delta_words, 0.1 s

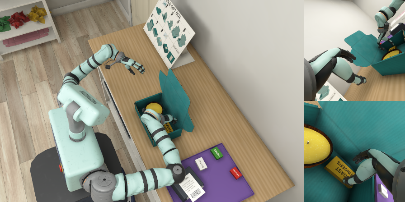R 93 1300 676, 5 100 2, 91 -5 40, 57, tips 13 5 105, 18 74 106, 3 74 106. L -69 1189 944, 58 77 -28, -69 64 34, 60, tips 12 -3 104, 18 -76 105, 3 -76 105. Base. Camera 2202, 1 84 54, 100 -1 0

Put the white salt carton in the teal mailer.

R right 2 up 50 near 7 tipaway 0 open 1t500499500i500501500m500501500 L right 0 tipaway 0 open 1t500500500i500500500m500500500 B500500500
